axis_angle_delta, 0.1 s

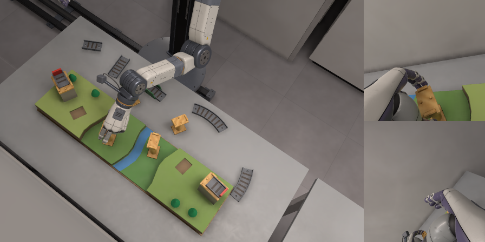R 483 -15 1172, 37 93 -4, 90 -37 -22, 96, tips 15 -12 123, 21 106 124, 4 106 125, -13 107 122, -28 104 102. L 683 317 894, 22 -24 -95, -85 -52 -7, 65, tips 15 -8 125, 24 -88 126, 6 -88 125, -10 -42 57, -22 -42 51. Base. Camera 889 782 2033, -34 -24 -91, -70 71 8

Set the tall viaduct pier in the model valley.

right position: 0.0 0.0 0.0
left position: 0.0 0.0 0.1; rotation: -0.21 -0.97 0.14 0.1; gripper: 8.0; thumb: 0.0 0.8 0.0; index: 0.0 -0.6 0.0; middle: 0.0 -0.6 0.0; ring: 0.0 0.1 0.6; little: 0.0 0.1 0.4
base: 0.0 0.0 0.0
